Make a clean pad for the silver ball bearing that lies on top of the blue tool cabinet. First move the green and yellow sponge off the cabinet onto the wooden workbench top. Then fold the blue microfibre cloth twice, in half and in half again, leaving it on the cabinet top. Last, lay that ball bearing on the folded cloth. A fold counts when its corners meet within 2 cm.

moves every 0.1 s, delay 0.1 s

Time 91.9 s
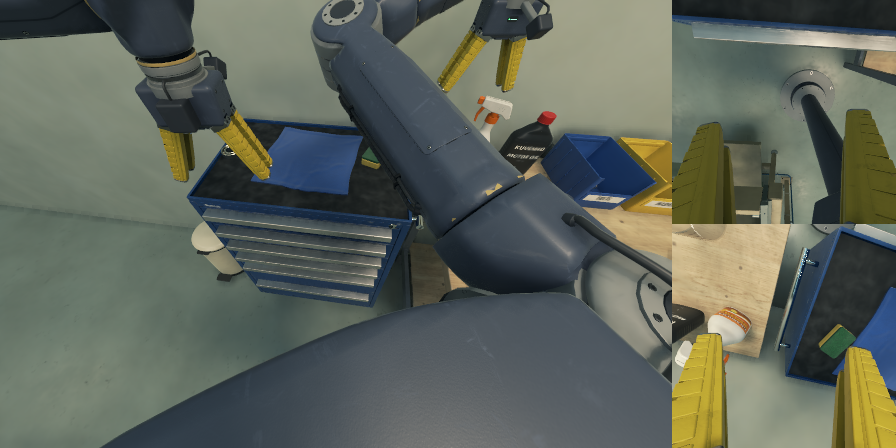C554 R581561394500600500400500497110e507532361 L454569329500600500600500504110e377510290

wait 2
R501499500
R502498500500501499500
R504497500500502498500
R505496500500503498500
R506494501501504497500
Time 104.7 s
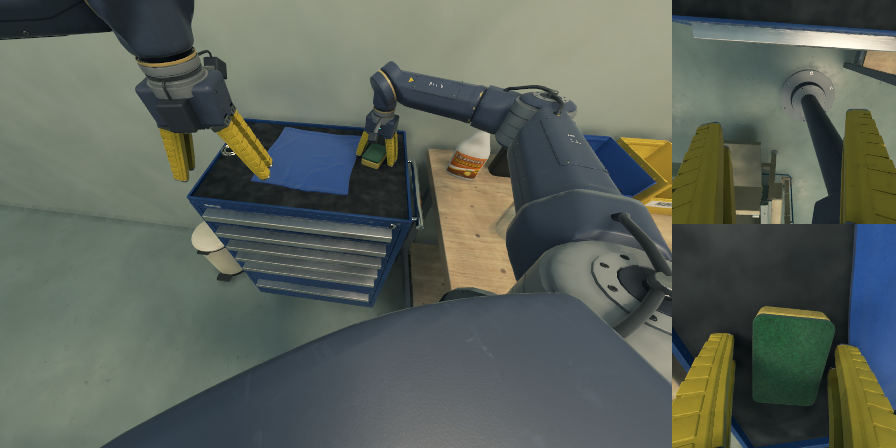C554 R537628418501600500413500549095e603564362 L454569329500600500600500503110e377510290

R500500500500500500460
R500500500500500500460
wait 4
R500500500500500500460
R500500500500500500460
R500500500500500500460
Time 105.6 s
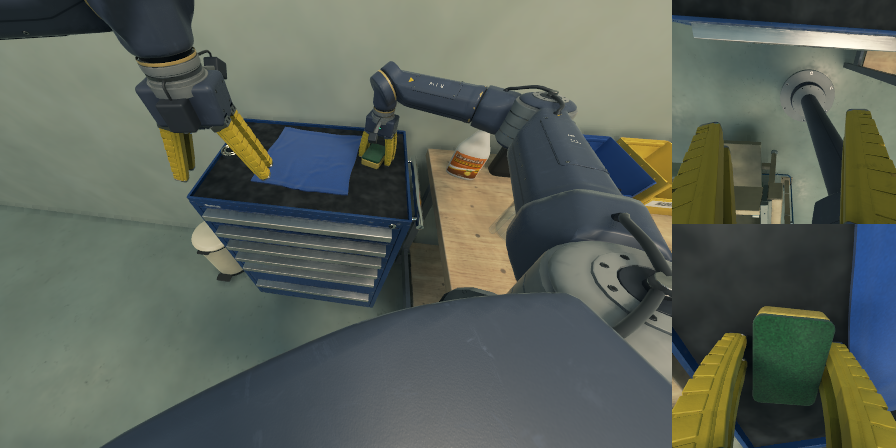C554 R537628418501600500413500549063e603564362 L454569329500600500600500503110e377510290

R500500500500500500490
R500500500500500500490
R500500500500500500490
R500500500500500500490
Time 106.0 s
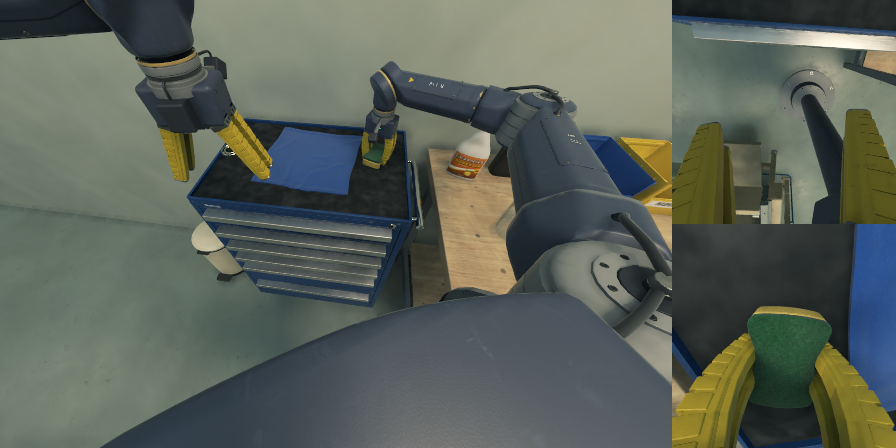C554 R537628418501600500413500549046e603564362 L454569329500600500600500503110e377510290

R500500500500500500490
R500500500500500500490
R500500500500500500490
R500500500500500500490
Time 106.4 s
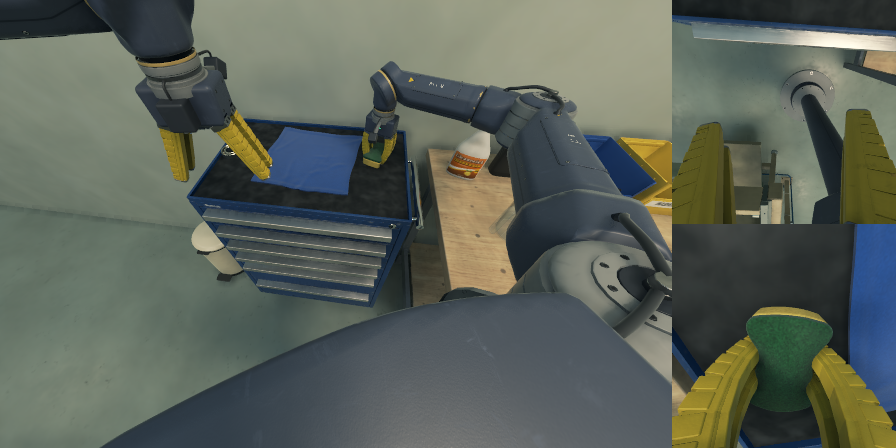C554 R537628418501600500413500549034e603564362 L454569329500600500600500503110e377510290

R500500500500500500490
R500500500500500500490
R500500500500500500490
R500500500500500500490
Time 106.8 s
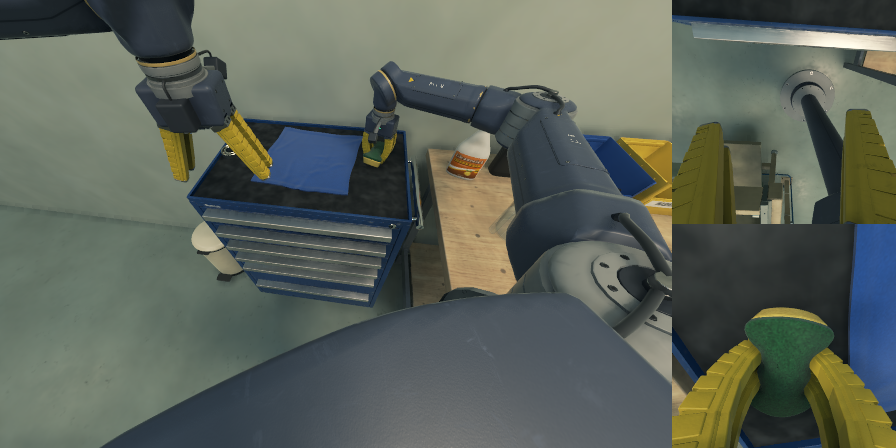C554 R537628418501600500413500549022e603564362 L454569329500600500600500503110e377510290

hold
hold
hold
R500500500500500500494
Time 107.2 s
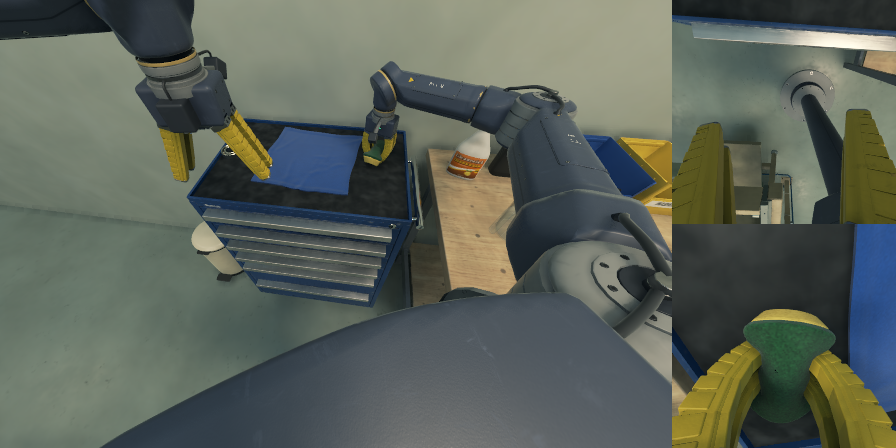C554 R537628418501600500413500549017e603564362 L454569329500600500600500503110e377510290

hold
hold
hold
hold
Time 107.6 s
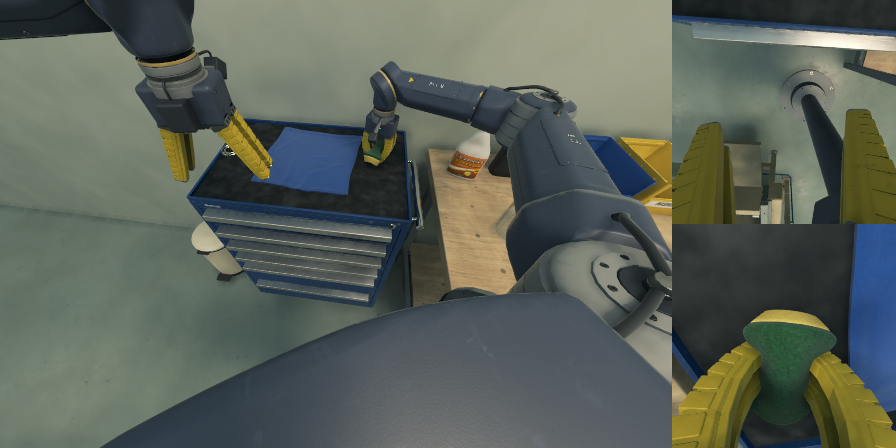C554 R537628418501600500413500549016e603564362 L454569329500600500600500503110e377510290

R501493499
R502484497
R503475496
R504470496
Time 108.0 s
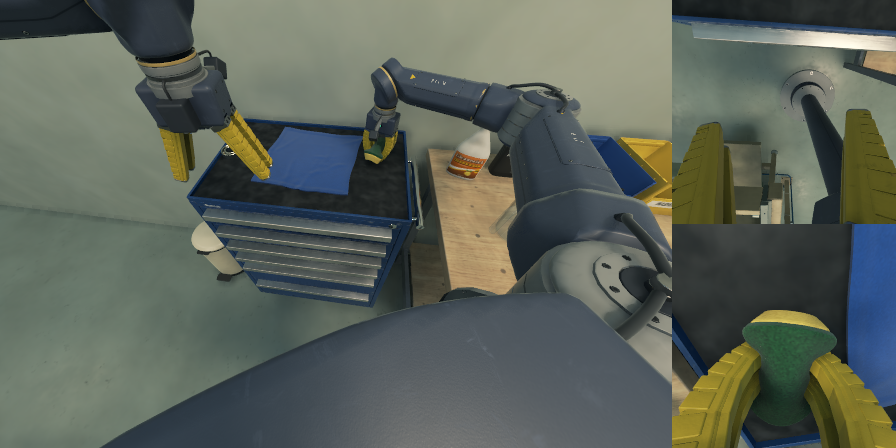C554 R538623417500600501413500549016e605561362 L454569329500600500600500503110e377510290

R503471496
R503475496
R502486497499500500500
hold
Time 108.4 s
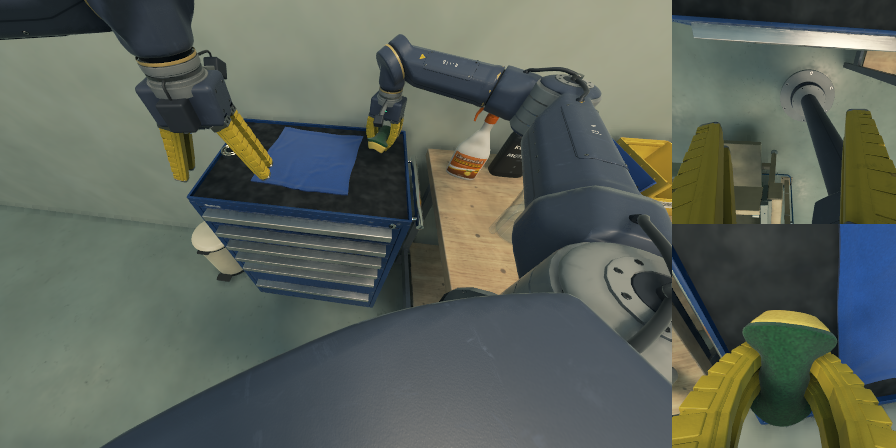C554 R539612416500600501413500549016e607555361 L454569329500600500600500503110e377510290

R500500500
hold
R501499500
R508493496e508501496
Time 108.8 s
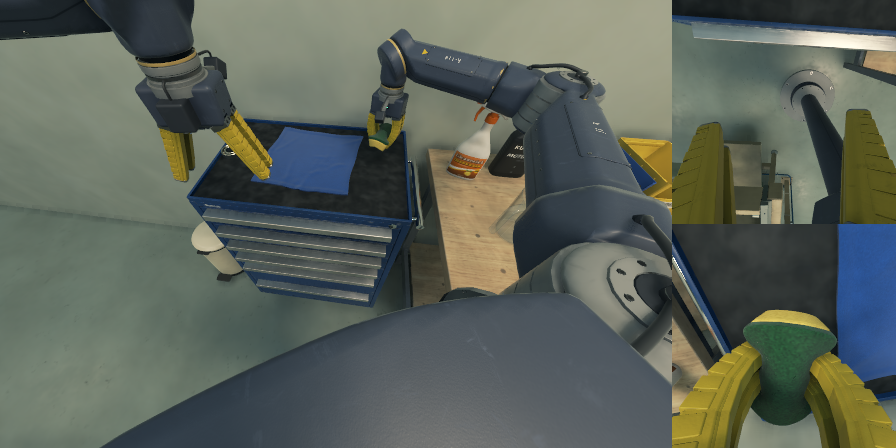C554 R540611415500600500413500549016e607555361 L454569329500600500600500503110e377510290

R517486491
R528481485
R536480482
R536484481500504500500
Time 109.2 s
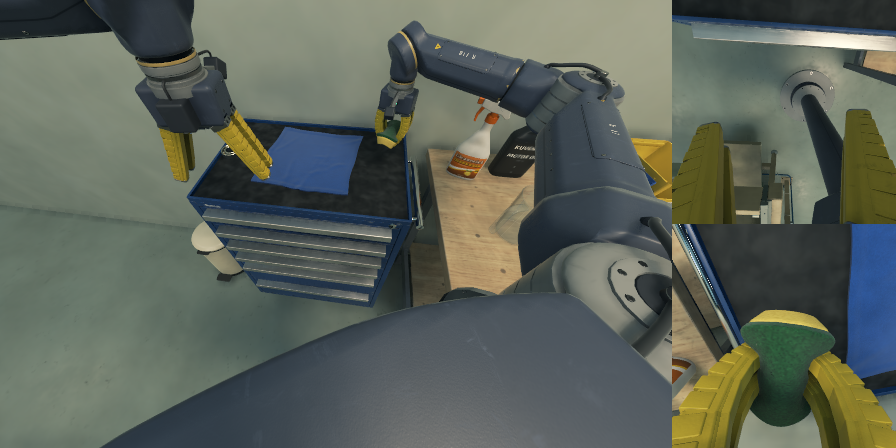C554 R549605411500600500413500549016e617552355 L454569329500600500600500503110e377510290

R533489481499508500500
R529493484499512500500
R527496485499516500500
R529498484499518500500
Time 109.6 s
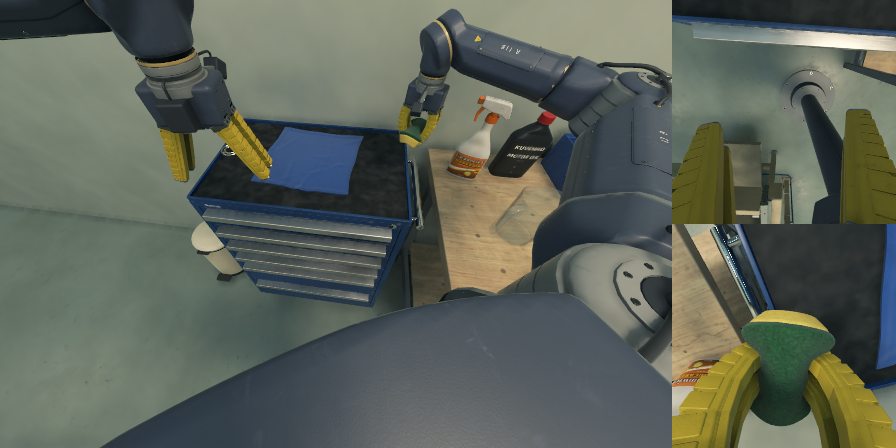C554 R563600403500600500420500561016e629551346 L454569329500600500600500503110e377510290

R532498482500517500500
R534499481500517500500
R535501481500517500500
R536501481499517500500
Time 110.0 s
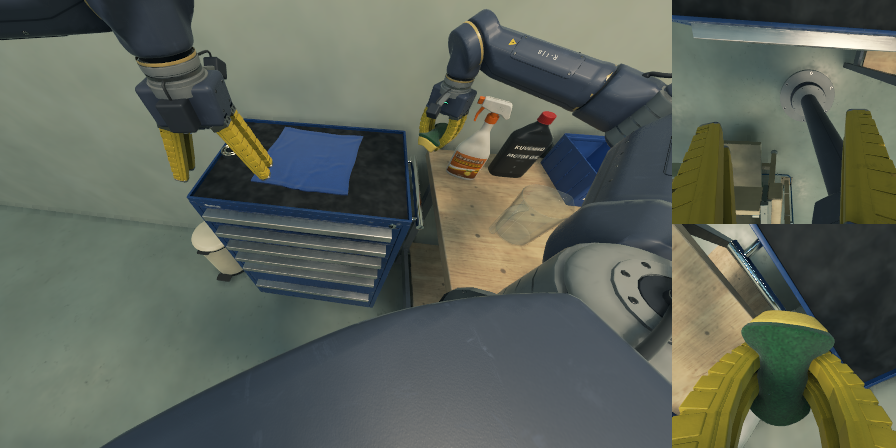C554 R577600395500600501439499580016e640552334 L454569329500600500600500503110e377510290

R536501481499517500500
R534502482500518500500
R531505484500518499500
R527508486499517499500
